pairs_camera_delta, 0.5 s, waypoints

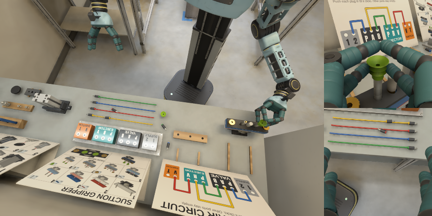R -256 -277 660, -2 88 47, -100 -5 6, 112, tips 19 -66 131, 19 66 131, -19 66 131, -19 -66 131. L 450 57 634, -66 71 -24, -75 -61 26, 0, tips 19 9 128, 19 -5 126, -19 -18 131, -19 18 131. Base. Camera 803, -4 -34 -94

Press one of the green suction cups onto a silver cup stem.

R: position x=+0 y=+1 z=+0 thumb thumb_x=+0 thumb_y=+0 thumb_z=+0 index index_x=+0 index_y=+0 index_z=+0 middle middle_x=+0 middle_y=+0 middle_z=+0 ring ring_x=+0 ring_y=+0 ring_z=+0 | L: position x=+0 y=+1 z=-2 rotation rx=+0.1 ry=+0.0 rz=+0.0 grip=+19 thumb thumb_x=+0 thumb_y=+13 thumb_z=+3 index index_x=+0 index_y=-16 index_z=+4 middle middle_x=+0 middle_y=-2 middle_z=-1 ring ring_x=+0 ring_y=+2 ring_z=-1 | base forward=+0 left=+0 turn_left=+0.0
